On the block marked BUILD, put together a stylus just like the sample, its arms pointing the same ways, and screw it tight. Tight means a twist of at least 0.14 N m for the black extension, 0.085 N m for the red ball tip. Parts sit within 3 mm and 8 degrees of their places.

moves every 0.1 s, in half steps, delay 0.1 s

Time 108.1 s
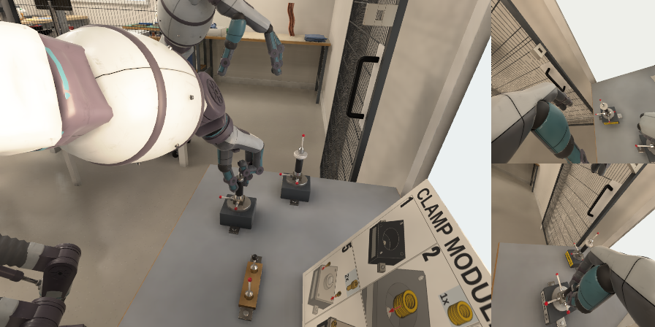C531 R501600385500600500581500559004t521541653i524575655m509556588e442511265 L505544430500600500403500476119t521514652i530370654m506370654e431560501

Rt500495500i499504500
Rt496497500i504502500
Rt489501500i510499500
Rt485506500i514494500
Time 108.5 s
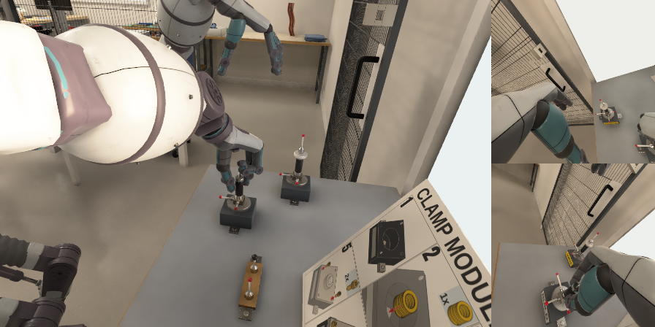C531 R500600385500600500581500559011t520536653i526579656m509556588e442511265 L505544430500600500403500476119t521514652i530370654m506370654e431560501

Rt486509500i512492500
Rt494509499i505492499
Rt503510499i498491498
Rt509510499i494489497
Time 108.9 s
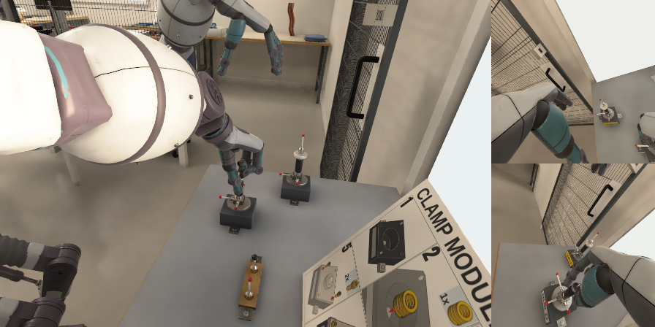C531 R500600385500600500581500559000t505545653i539570655m509556588e442511266 L505544430500600500403500476119t521514652i530370654m506370654e431560501

Rt510506500i495493498
Rt509505500
Rt510505499i496495498
Rt511505498i496495497
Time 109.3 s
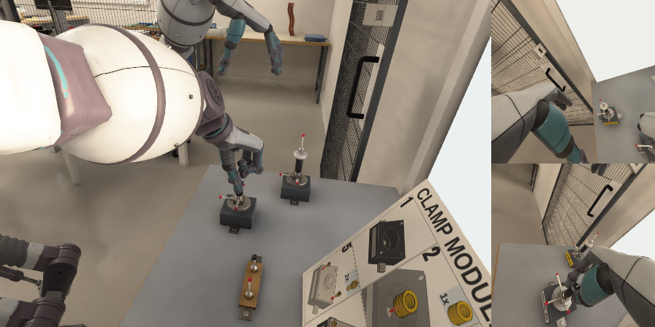C531 R500600385500600500581500559000t509546653i535568655m509556588e442511265 L505544430500600500403500476119t521514652i530370654m506370654e431560501

Rt512505498i495494497
Rt512506498i494494497
Rt512507498i494493497
Rt512509497i495492497
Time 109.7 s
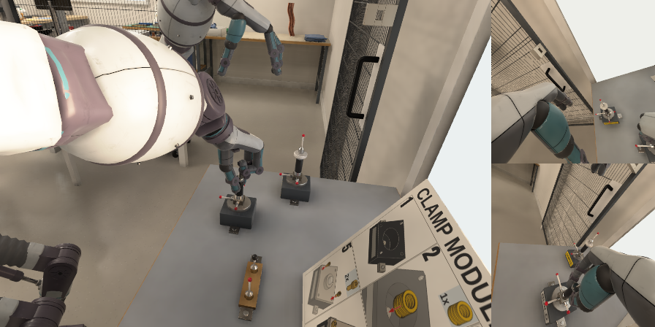C531 R501600385500600500581500559002t515542653i530573655m509556588e442511265 L505544430500600500403500476119t521514652i530370654m506370654e431560501

Rt510510497i497491497
Rt504499500i497501500
Rt503497500i498503500
Rt502495500i499505500
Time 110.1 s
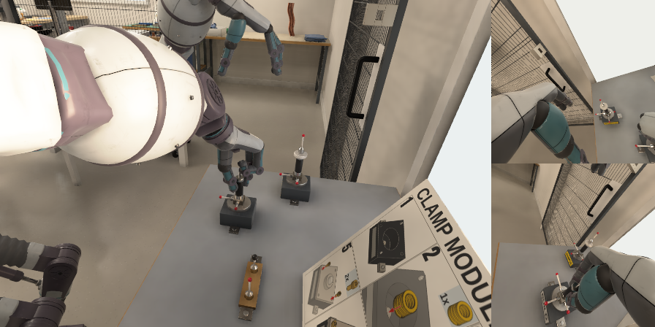C531 R501600385500600500581500559006t521539654i524576656m509556588e442511265 L505544430500600500403500476119t521514652i530370654m506370654e431560501

Rt499497499i502503499
Rt492499500i508500500
Rt486505500i513496500
Rt485508500i514492500
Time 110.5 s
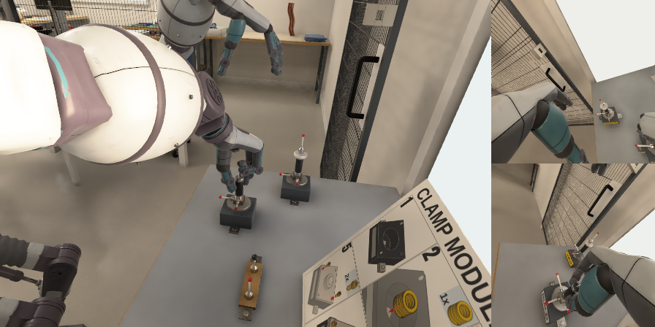C531 R500600385500600500581500559011t520536653i526579655m509556588e442511265 L505544430500600500403500476119t521514652i530370654m506370654e431560501

Rt491509500i508492500
Rt500509500i501491499
Rt507510499i495490498
Rt509510499i494489497
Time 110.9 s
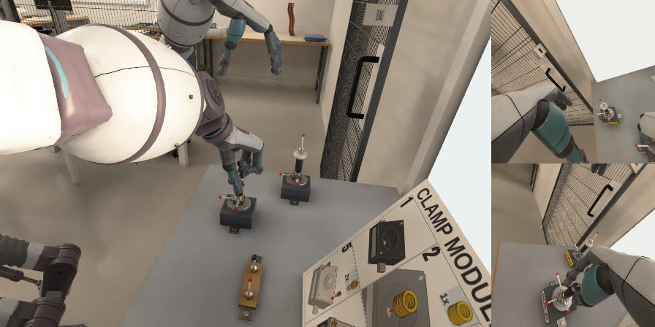C531 R500600385500600500581500559000t506545654i539570655m509556588e442511266 L505544430500600500403500476119t521514652i530370654m506370654e431560501

Rt509506499i495494498
Rt509505499
Rt510505499i495495497
Rt511506498i495495497
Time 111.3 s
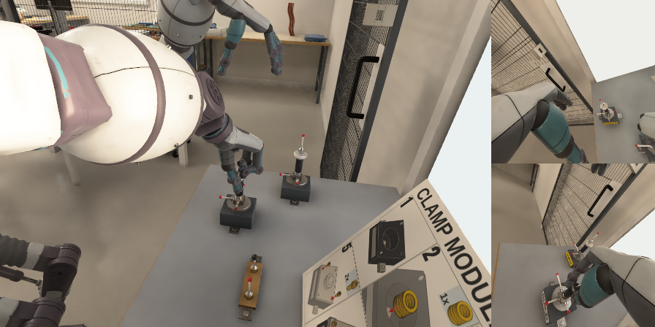C531 R500600385500600500581500559000t510545653i535568655m509556588e442511265 L505544430500600500403500476119t521514652i530370654m506370654e431560501

Rt511506498i494495497
Rt511507497i494493497
Rt511508497i495492497
Rt510509497i496491497
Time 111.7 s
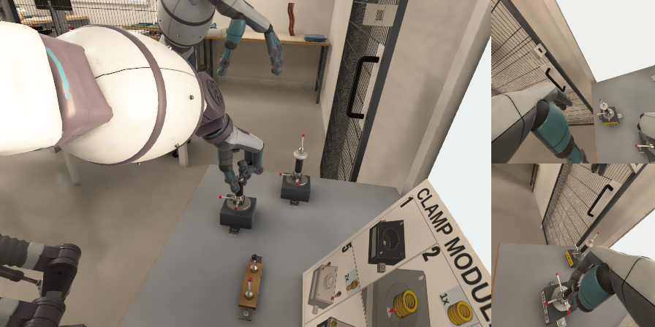C531 R501600385500600500581500559002t517542653i528573655m509556588e442511266 L505544430500600500403500476119t521514652i530370654m506370654e431560501

hold
Rt503498500i498502500
Rt501495500i499505500
Ri500505500
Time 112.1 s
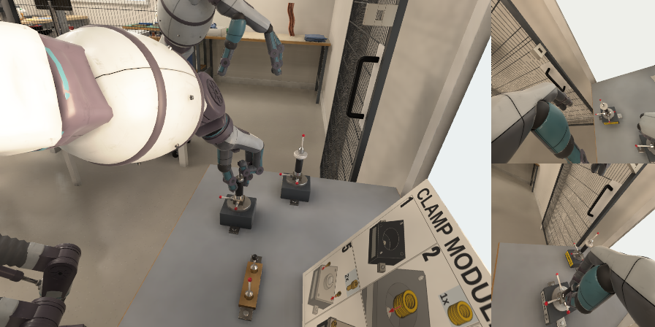C531 R501600385500600500581500559006t522539653i524576656m509556588e442511265 L505544430500600500403500476119t521514652i530370654m506370654e431560501

Rt494498500i505502500
Rt488502500i512498500
Rt484507500i514493500
Rt489509499i511491499
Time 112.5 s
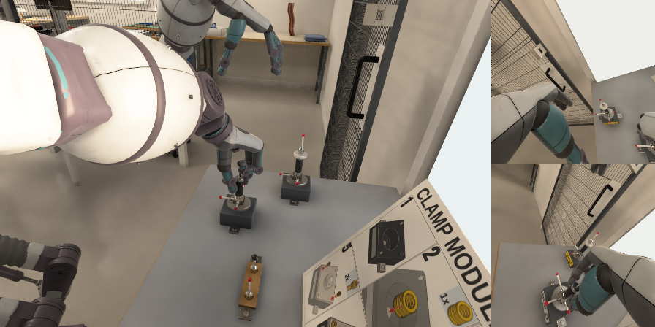C531 R500600385500600500581500559010t516536654i529579656m509556588e442511265 L505544430500600500403500476119t521514652i530370654m506370654e431560501

Rt497509499i504491499
Rt505510499i497491498
Rt509510499i494490497
Rt509506500i495494498
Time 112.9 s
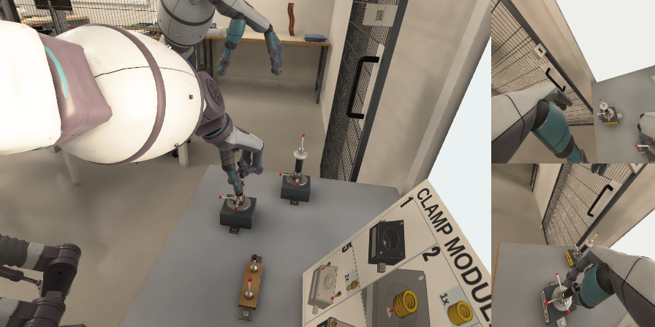C531 R500600385500600500581500559000t508547653i537567654m509556588e442511265 L505544430500600500403500476119t521514652i530370654m506370654e431560501

Rt509505500
Rt509505499i496495498
R500502500t510505499i495495498
Rt510505498i494494497
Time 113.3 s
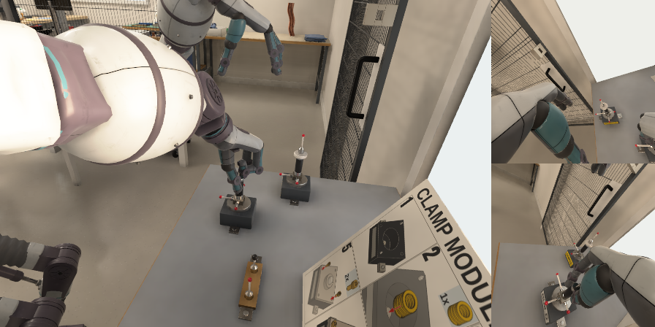C531 R500600385500600500581500559000t511546653i535569655m509556588e442511265 L505544430500600500403500476119t521514652i530370654m506370654e431560501

Rt511506498i494494497
Rt511507497i494493497
Rt511508497i495492497
Rt510509497
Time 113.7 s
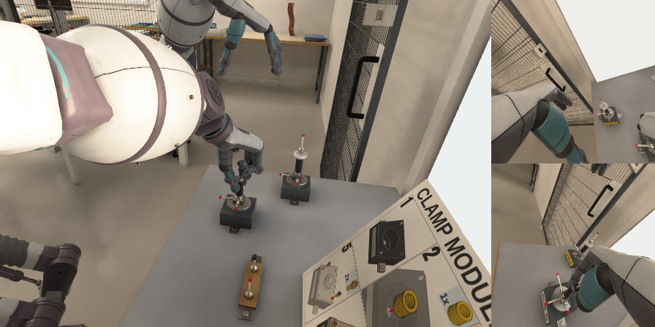C531 R501600385500600500581500559002t515542653i528573655m509556588e442511266 L505544430500600500403500476119t521514652i530370654m506370654e431560501

Rt506498500i498502500
Rt504496500i499504500
Rt503495500i499505500
Rt497496500i503503500
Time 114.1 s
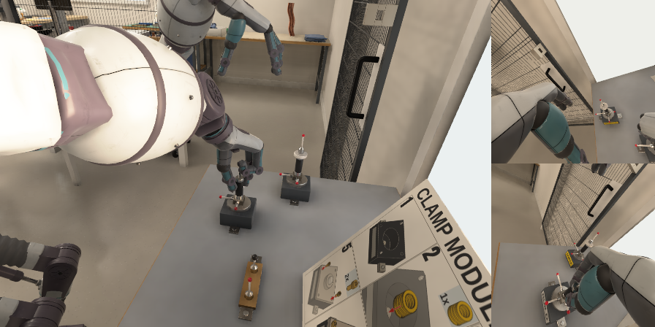C531 R500600385500600500581500559008t522538653i524577655m509556588e442511265 L505544430500600500403500476119t521514652i530370654m506370654e431560501

Rt490500500i509500500
Rt485505500i514495500
Rt486509500i513492500
Rt493509500i507491499
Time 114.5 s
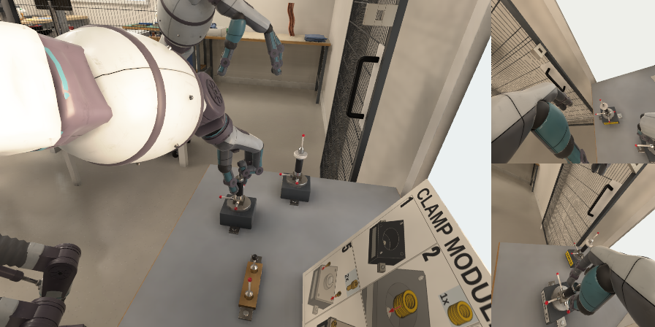C531 R500600385500600500581500559007t510539653i535576656m509556588e442511265 L505544430500600500403500476119t521514652i530370654m506370654e431560501

Rt502510499i499491498
Rt508510499i494490497
Rt509509499i494490498
Rt509505500i496494499
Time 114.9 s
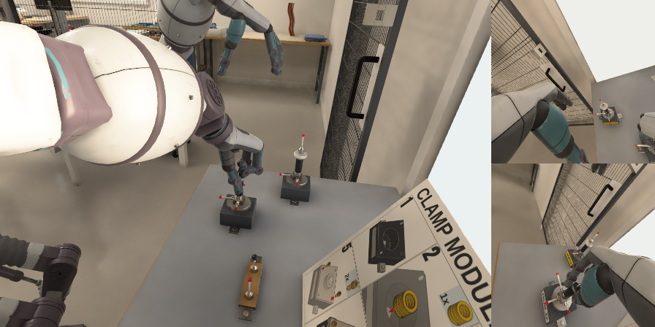C531 R500600385500600500581500559000t508547653i537568654m509556588e442511265 L505544430500600500403500476119t521514652i530370654m506370654e431560501

Rt509505499i496495498
Rt511505499i496495497
Rt512505498i495495497
Rt513505498i494495497
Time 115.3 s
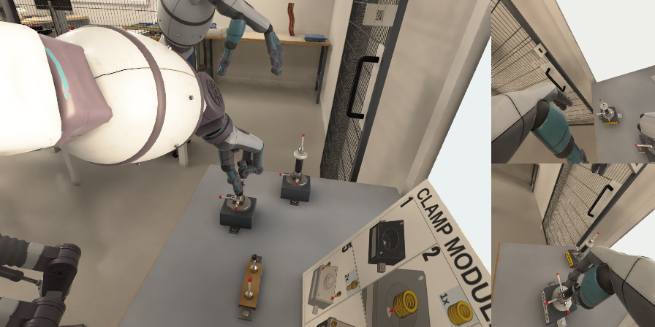C531 R500600385500600500581500559000t509546653i534569655m509556588e442511265 L505544430500600500403500476119t521514652i530370654m506370654e431560501

Rt514506498i494494497
Rt514507498i494493497
Rt514509498
hold
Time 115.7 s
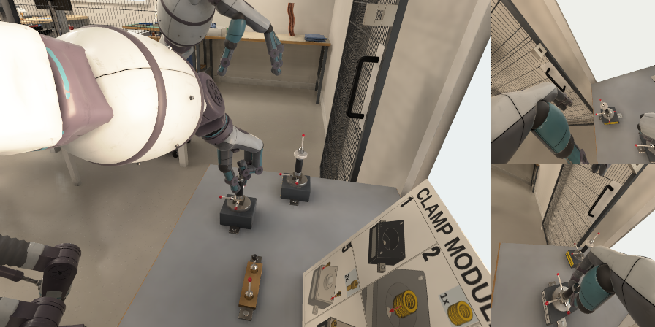C531 R500600386500600500581500559002t514541653i526573655m509556588e442511266 L505544430500600500403500476119t521514652i530370654m506370654e431560501

Rt509497500i498504500
Rt508494500i498506500
Rt504495500i500505500
Rt494498500i506501500
